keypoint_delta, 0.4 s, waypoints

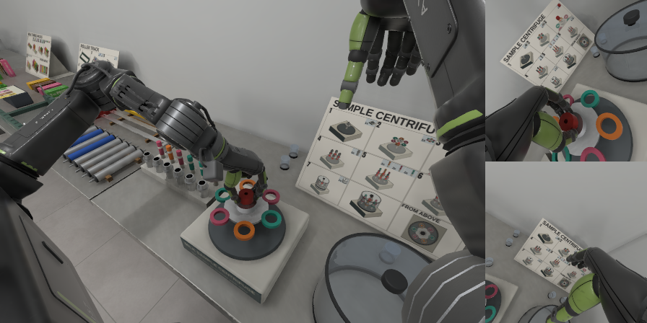R 169 128 327, 0 100 0, 67 0 74, 96, tips 15 -12 123, 21 106 124, 4 106 125, -13 107 122, -28 104 102. L -1 381 355, 0 100 0, -92 0 -39, 24, tips 16 -26 124, 24 -64 125, 5 -65 125, -10 -42 56, -22 -41 51. Base. Camera 550, -2 62 78, 100 3 0

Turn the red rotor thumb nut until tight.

R500500500501500500500500500 L500500501513500522489500477t502470488i498514495m500513494r500500500l501501500 B500500500
